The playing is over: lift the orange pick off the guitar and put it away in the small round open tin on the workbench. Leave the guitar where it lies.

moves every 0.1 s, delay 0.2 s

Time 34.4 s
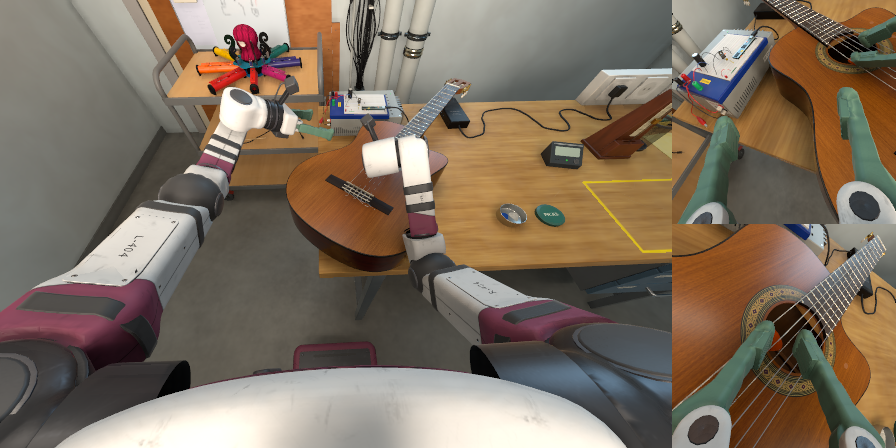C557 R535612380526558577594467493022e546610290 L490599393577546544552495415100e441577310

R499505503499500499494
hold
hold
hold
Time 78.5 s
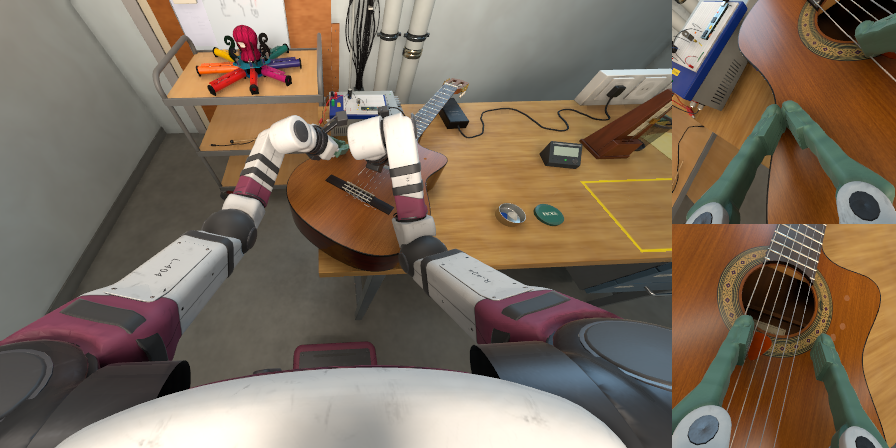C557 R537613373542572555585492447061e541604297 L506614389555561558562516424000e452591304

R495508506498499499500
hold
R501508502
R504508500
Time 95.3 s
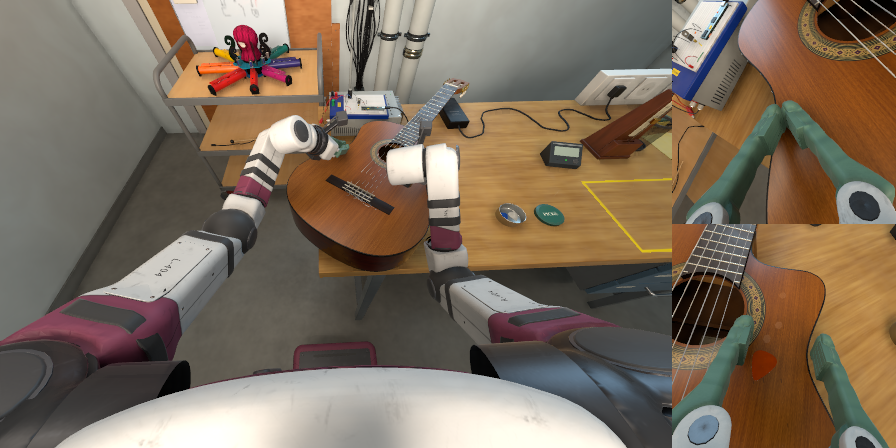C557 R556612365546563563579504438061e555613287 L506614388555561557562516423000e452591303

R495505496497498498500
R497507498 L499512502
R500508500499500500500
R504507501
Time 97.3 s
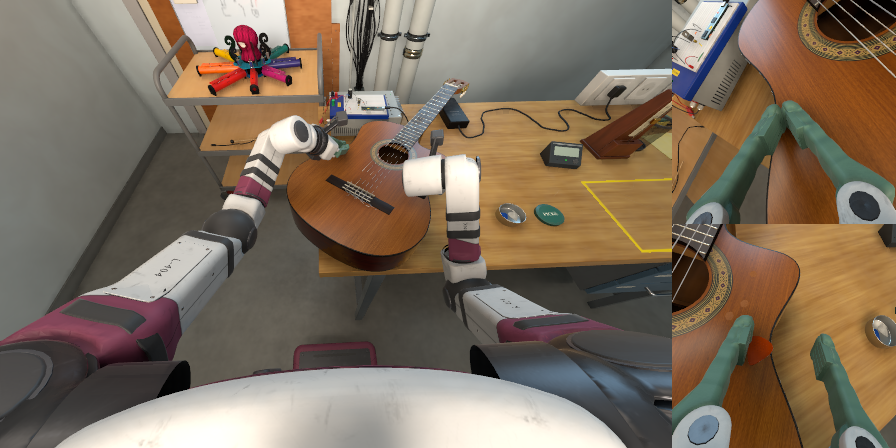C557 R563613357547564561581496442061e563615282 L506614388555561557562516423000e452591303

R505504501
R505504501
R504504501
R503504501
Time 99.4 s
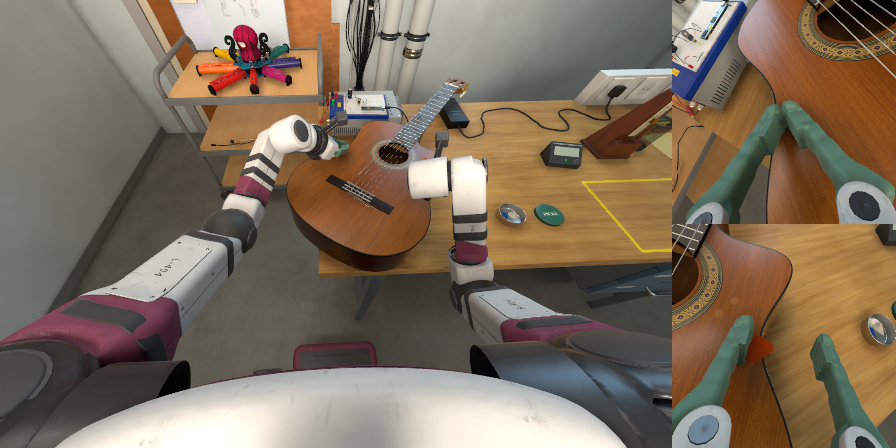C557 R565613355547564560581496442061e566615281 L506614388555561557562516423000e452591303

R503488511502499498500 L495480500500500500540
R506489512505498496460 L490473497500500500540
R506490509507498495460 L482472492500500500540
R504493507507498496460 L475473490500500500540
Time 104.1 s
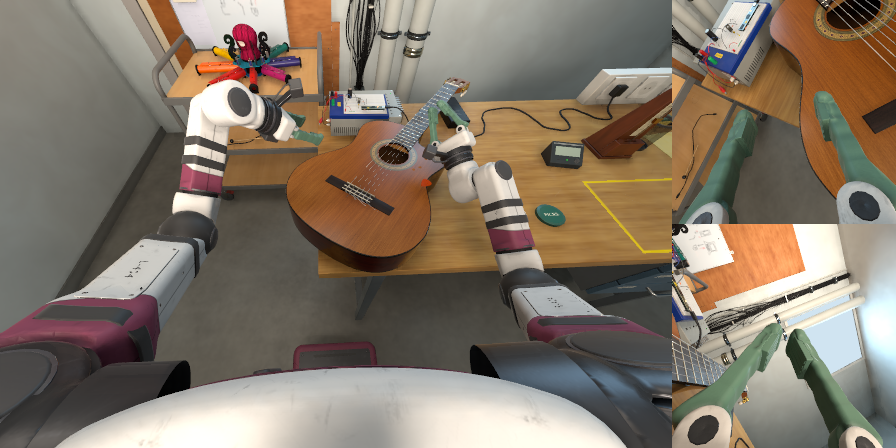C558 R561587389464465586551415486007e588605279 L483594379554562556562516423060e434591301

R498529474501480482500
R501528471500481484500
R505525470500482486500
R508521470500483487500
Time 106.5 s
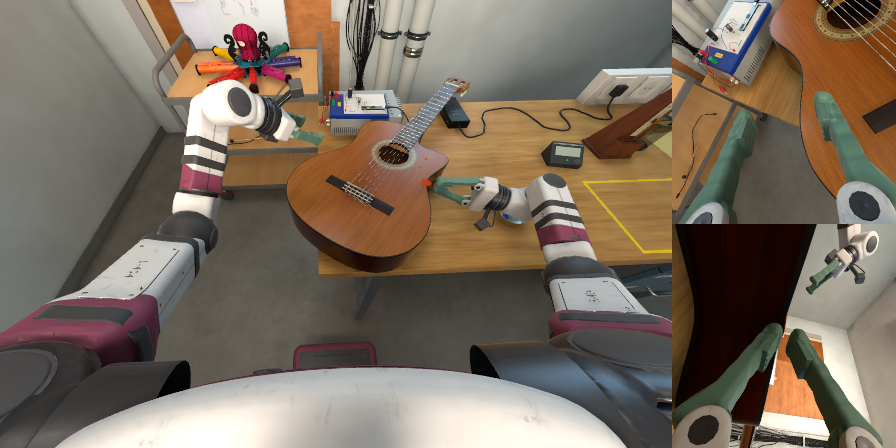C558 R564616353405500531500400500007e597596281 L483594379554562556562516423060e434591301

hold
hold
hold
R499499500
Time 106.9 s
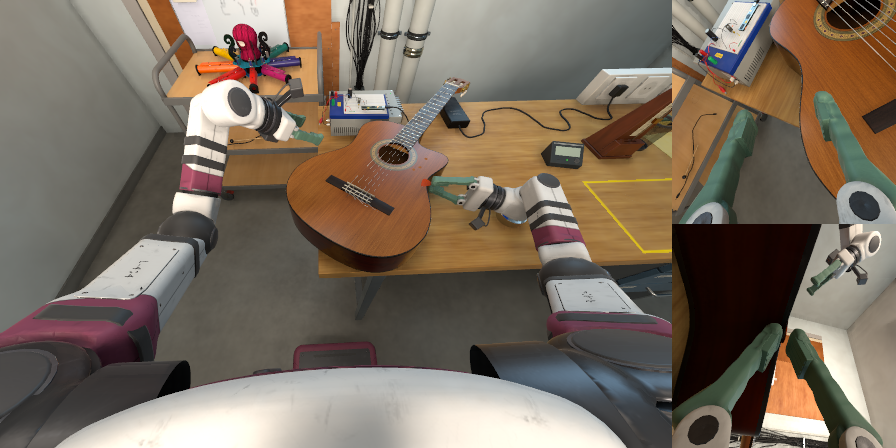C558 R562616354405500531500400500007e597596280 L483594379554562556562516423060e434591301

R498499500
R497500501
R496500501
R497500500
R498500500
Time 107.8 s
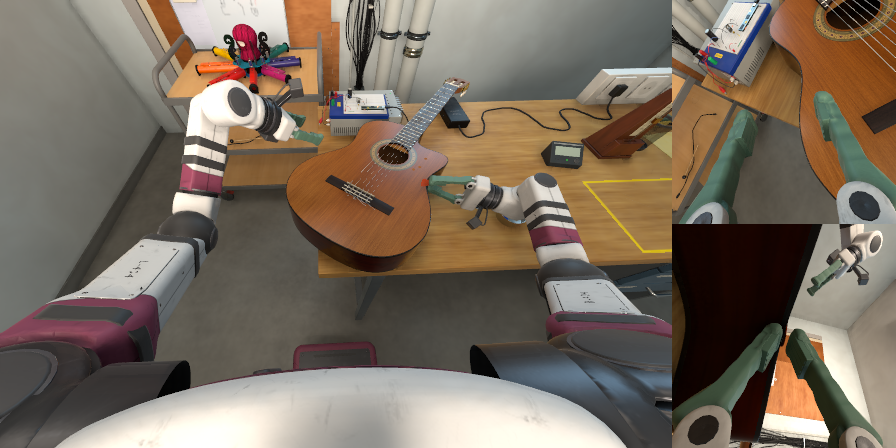C558 R560616354405500531500400500007e596597280 L483594379554562556562516423060e434591301

R500500500
hold
hold
hold
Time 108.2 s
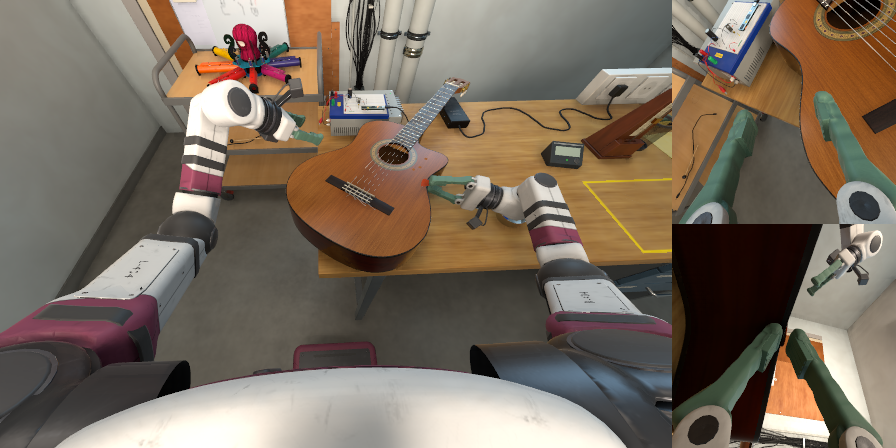C558 R560616354405500531500400500007e597597280 L483594379554562556562516423060e434591301

hold
R499500500
R498500500500500499493
hold
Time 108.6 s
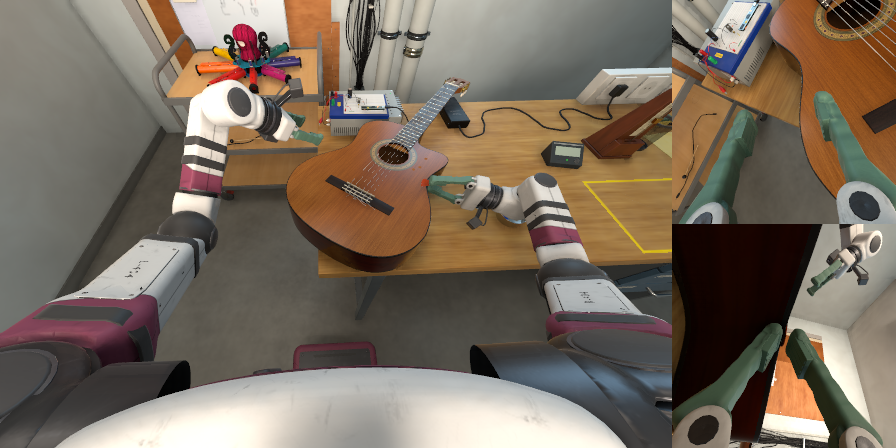C558 R560616354405500531500400500007e596597280 L483594379554562556562516423060e434591301

R497500501500500500500
hold
hold
hold
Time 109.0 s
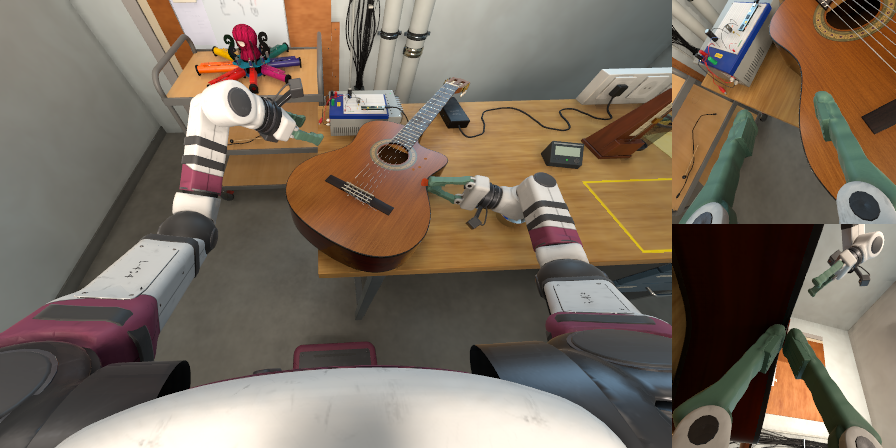C558 R560616354405500531500400500000e596597280 L483594379554562556562516423060e434591301

R500499500
R500498500
R501497500
R501495500
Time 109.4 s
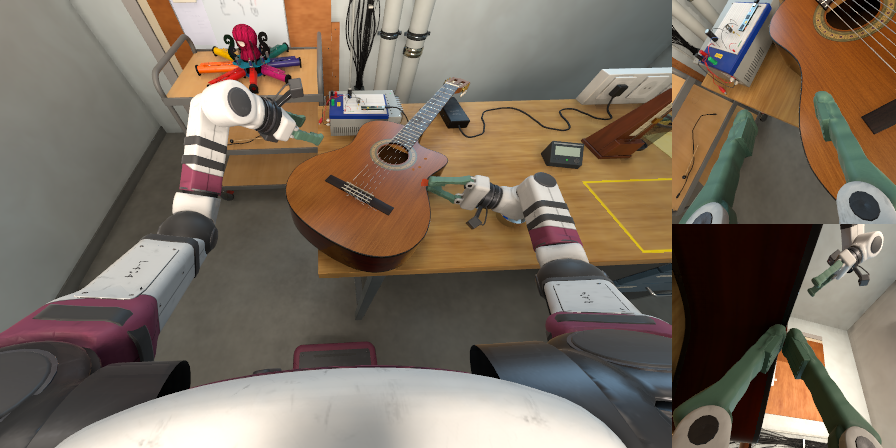C558 R560616354405500531500400500000e596597280 L483594379554562556562516423060e434591301

R501493499
R502492499
R502491499
R501491500
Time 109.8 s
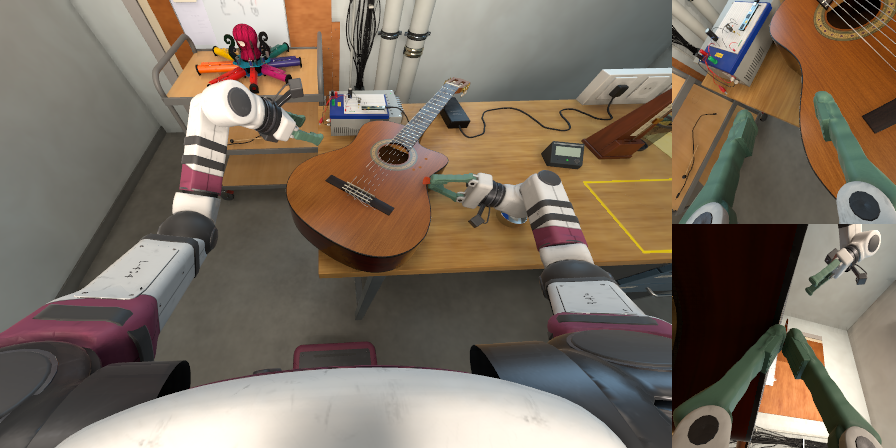C558 R561613354405501531499400500000e597597279 L483594379554562556562516423060e434591301

hold
R500498500
hold
hold
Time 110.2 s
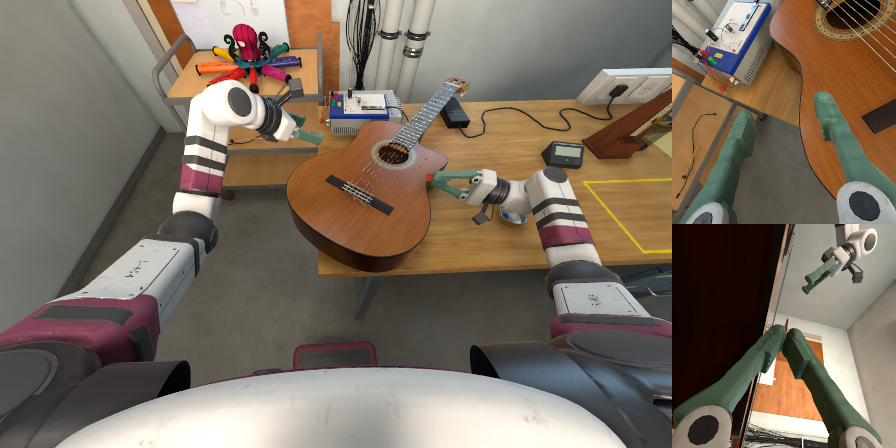C558 R561611354405500531500400500000e599596278 L483594379554562556562516423060e434591301

R506500498499501498500
R512500497497502495500
R518500495495504492500
R522500494494505491500
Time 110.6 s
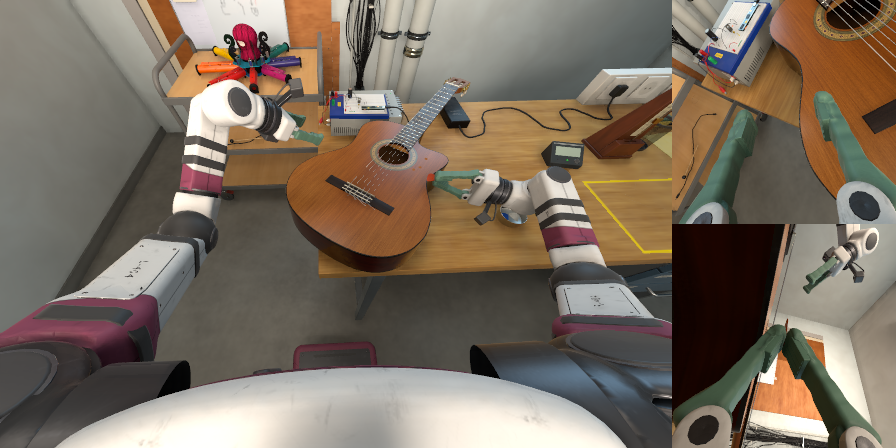C558 R563611354405503532497400501000e600595278 L483594379554562556562516423060e434591301

R526501494493506489500
R530502494492506488500
R531503494492506488500
R531503494492506488500
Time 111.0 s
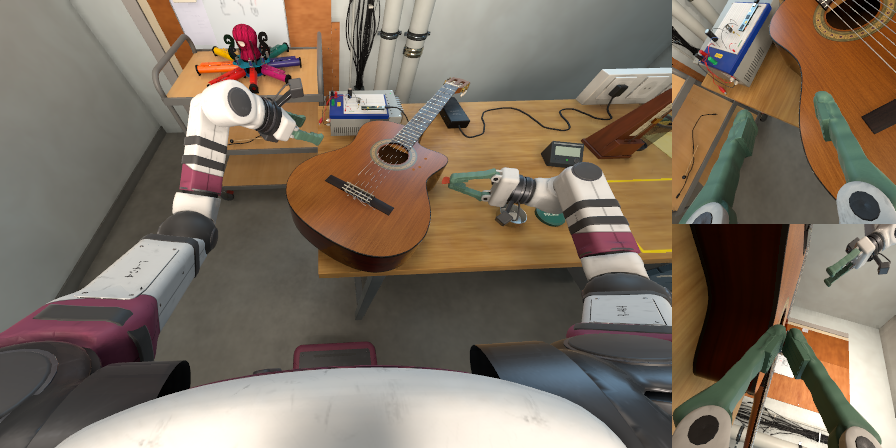C558 R575611351411524539480403514000e609589270 L483594379554562556562516423060e434591301

R530504495492507487500
R530505496492507487500
R531505496492506487500
R531505496492506487500
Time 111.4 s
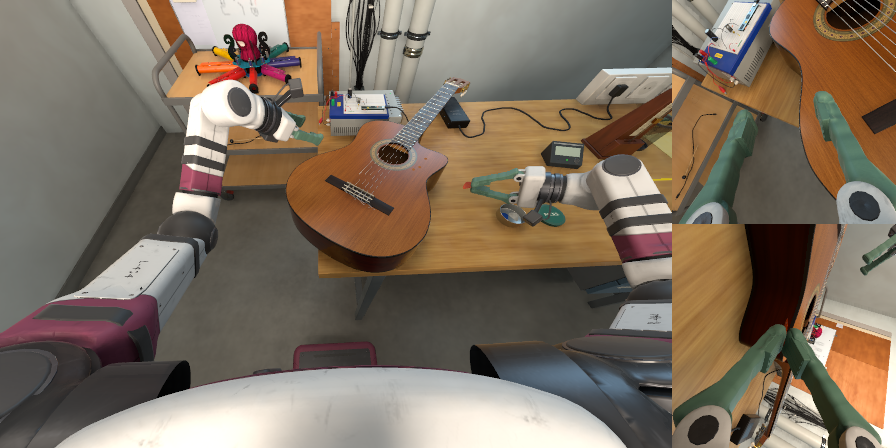C558 R587613349420542543466410527000e613584266 L483594379554562556562516423060e434591301

R530506496492507487500
R529508496492507487500
R530508495492506488500
R531509495492506487500
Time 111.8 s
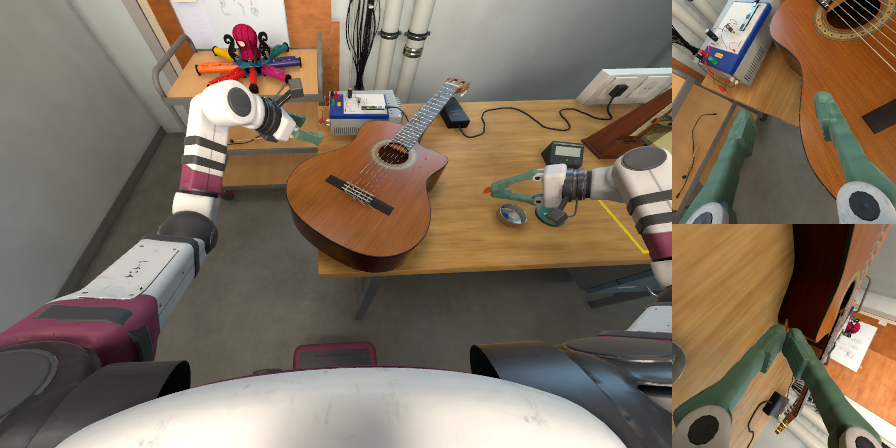C558 R601615347435562544453422541000e616579264 L483594379554562556562516423060e434591301

R531511496492507487500
R529512497492507487500
R525513496492506488500
R521513496493505490500
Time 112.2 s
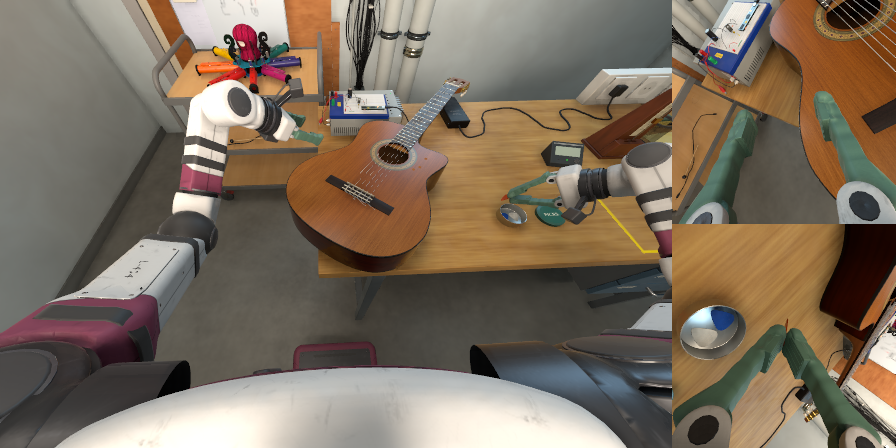C558 R616620345454579540444439557000e616577265 L483594379554562556562516423060e434591301

R516512497495504492500
R511509498496503493500
R505505499
hold
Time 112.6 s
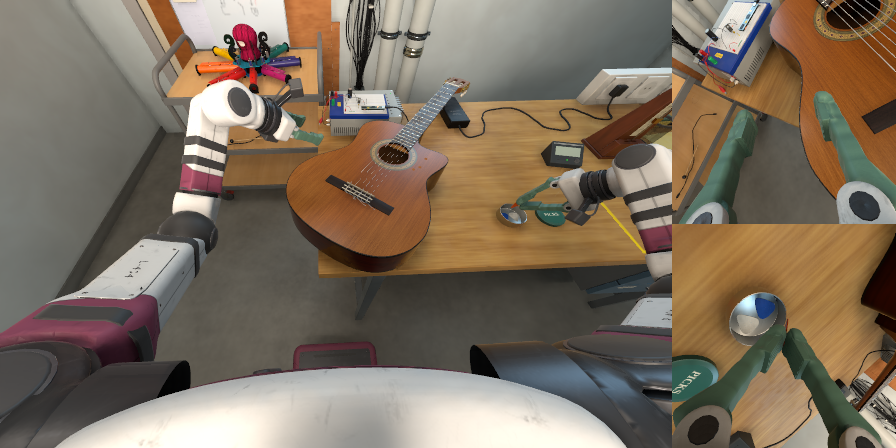C558 R623625343467588535441452565000e615579267 L483594379554562556562516423060e434591301

hold
R500507500
R501514500
R501515501
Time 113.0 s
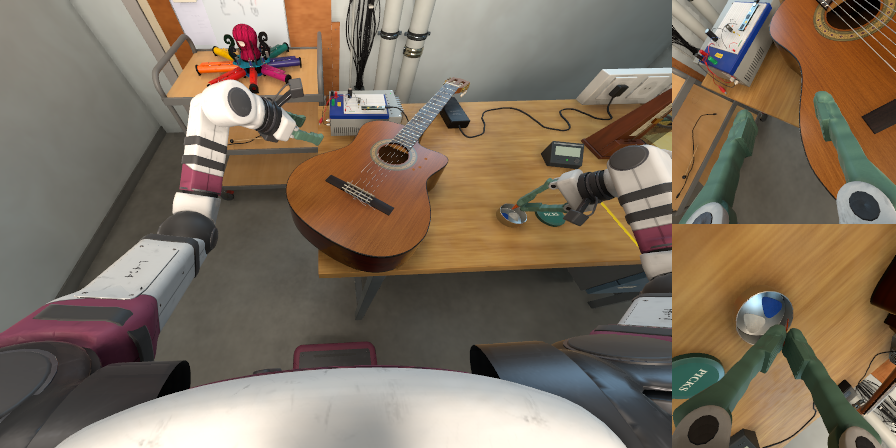C558 R624627343468588535441453565000e614580268 L483594379554562556562516423060e434591301

R500514501
R499512500
R499509500
R500506500
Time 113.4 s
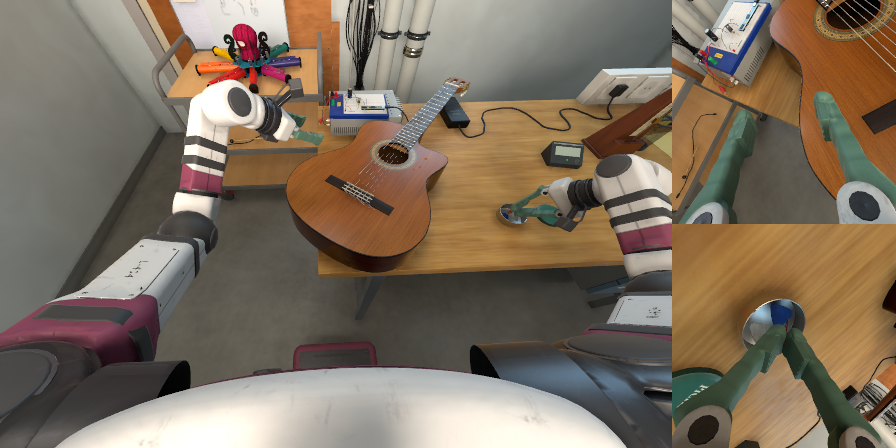C558 R624633344468588535441453565000e612583269 L483594379554562556562516423060e434591301

R501504500
hold
R500500500500500499514
R500500500500500499503
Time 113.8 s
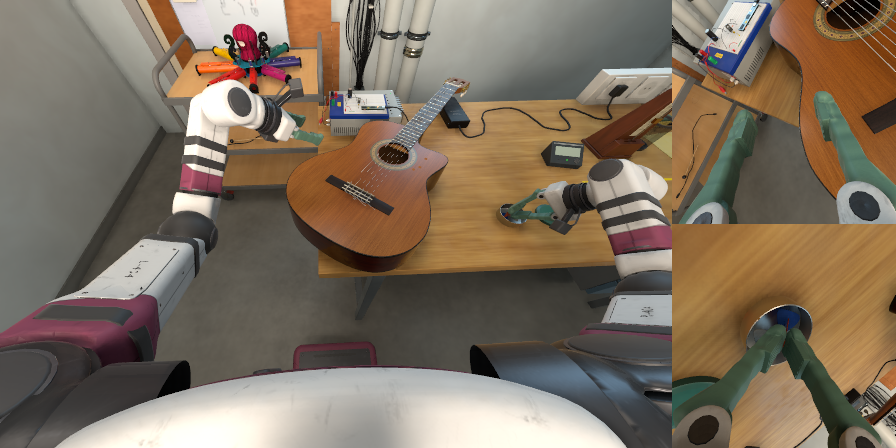C558 R624635344468588535441453565000e611584270 L483594379554562556562516423060e434591301

hold
hold
hold
hold
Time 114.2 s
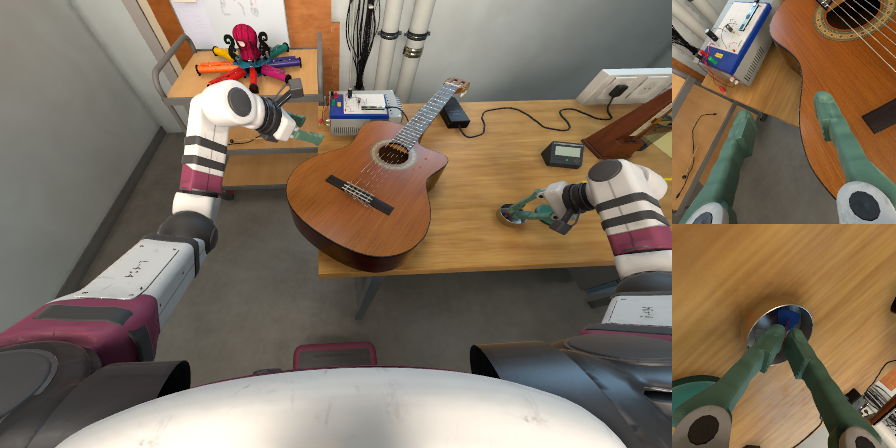C558 R624635344469588535440453565006e611585270 L483594379554562556562516423060e434591301

hold
hold
R500497499
R500494499
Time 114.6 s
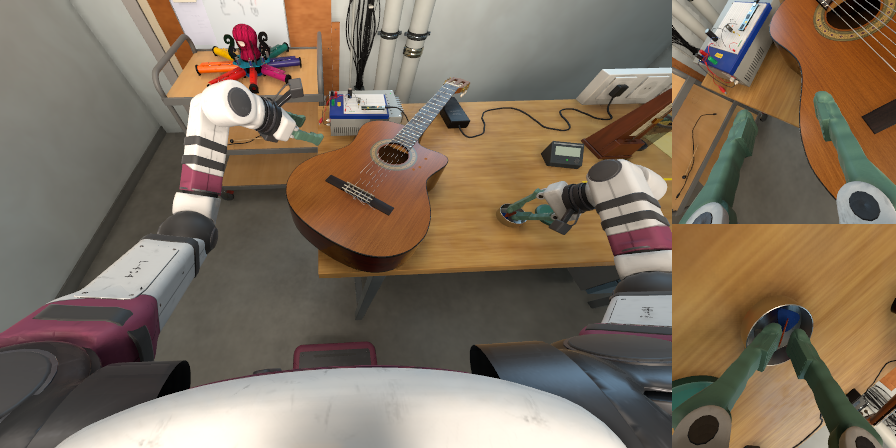C558 R624635344469588535440453565008e611585270 L483594379554562556562516423060e434591301

R500491499
R499488499
R499482500
R500475500500500501540
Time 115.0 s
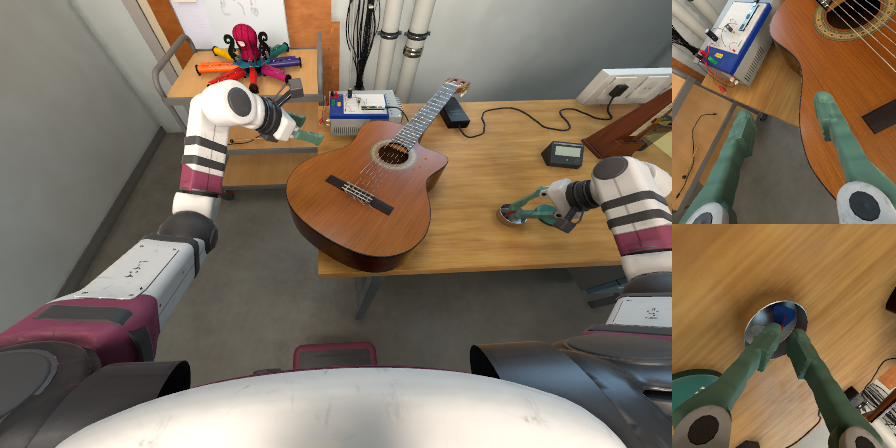C558 R624632343469588535440453565008e612583269 L483594379554562556562516423060e434591301

R501466499500500501540
R502460497500500500540
R503461496500500500540
R503467497500500500540
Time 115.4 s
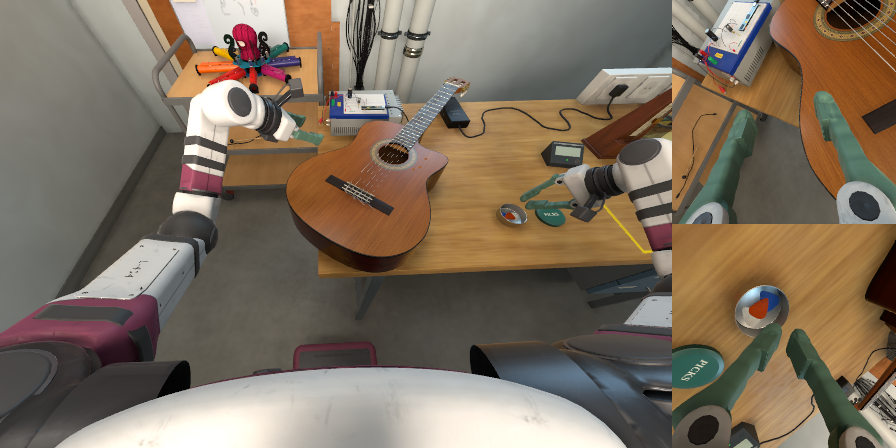C558 R624620343469588535440453565008e615577267 L483594379554562556562516423060e434591301

R502476498500500501540
R501484499500500501540
R501492500500500500533
hold
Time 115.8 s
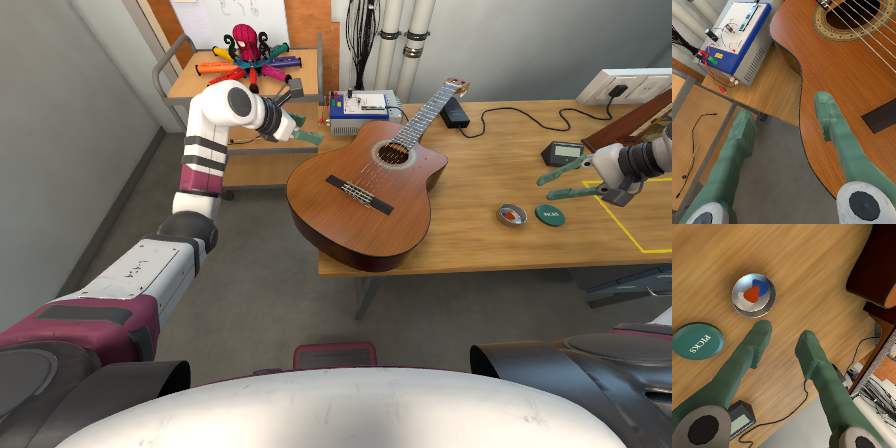C558 R625607342469588535441453566031e619568266 L483594379554562556562516423060e434591301

hold
R500500499
hold
hold
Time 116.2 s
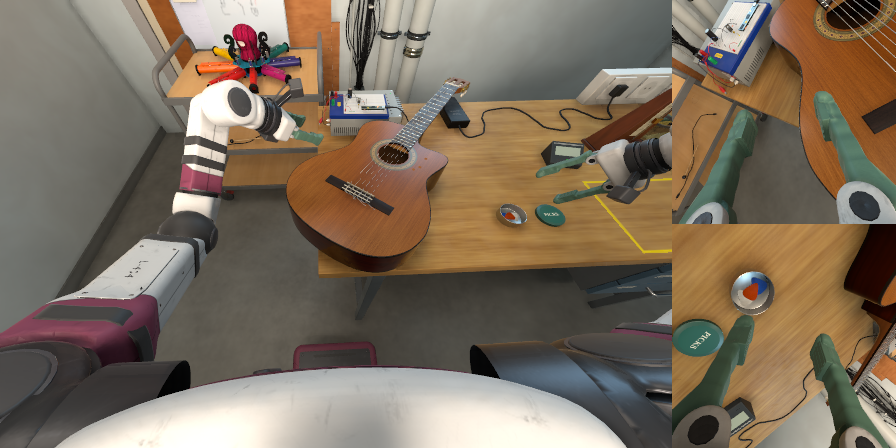C558 R626606342469588535441453565060e619567266 L483594379554562556562516423060e434591301

hold
hold
hold
hold
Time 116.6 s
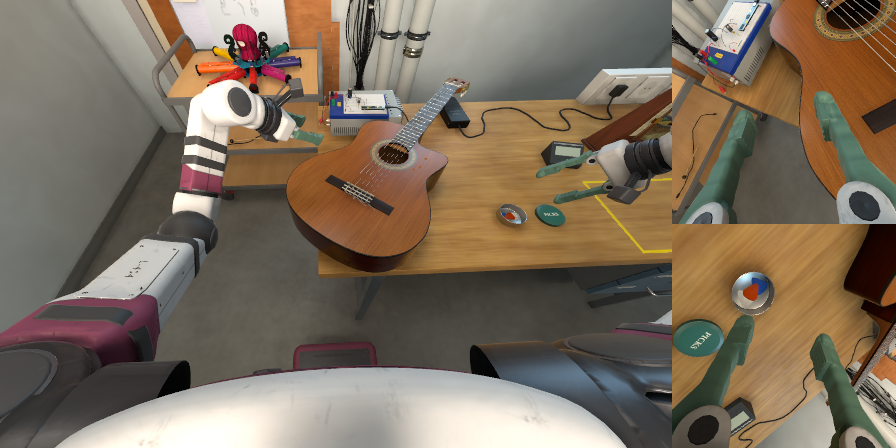C558 R626606342469588535441453565060e619567265 L483594379554562556562516423060e434591301

hold
hold
hold
hold
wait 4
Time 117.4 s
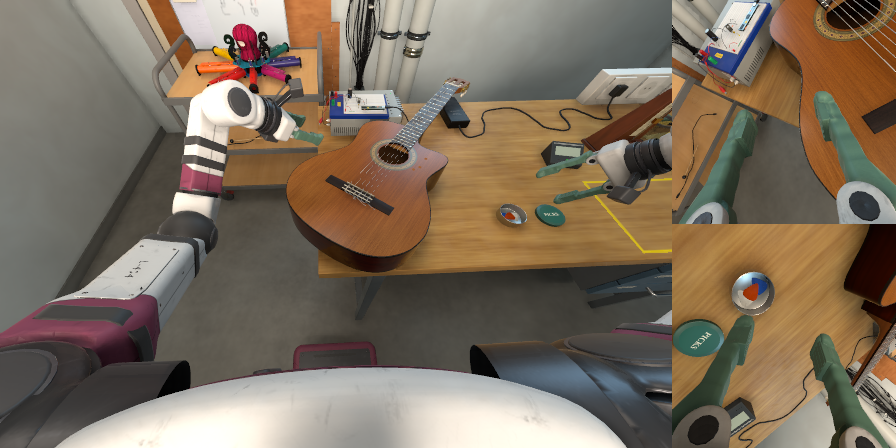C558 R626606342469588535441453565060e619567265 L483594379554562556562516423060e434591301

hold
hold
hold
hold
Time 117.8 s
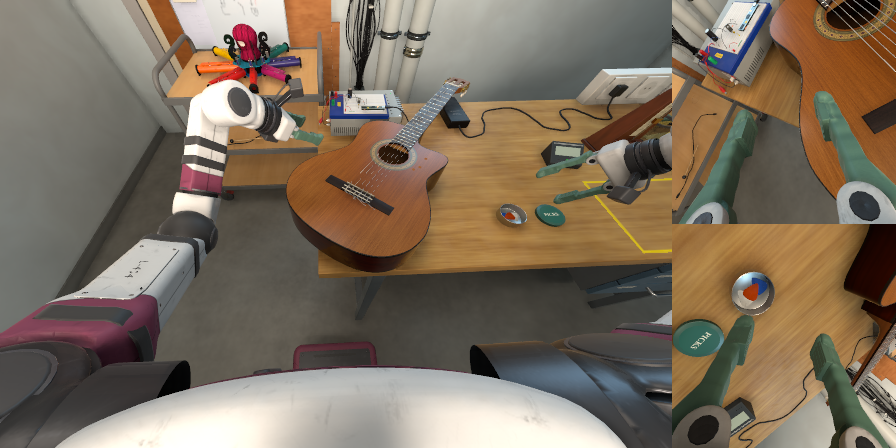C558 R626606342469588535441453565060e619567265 L483594379554562556562516423060e434591301

done
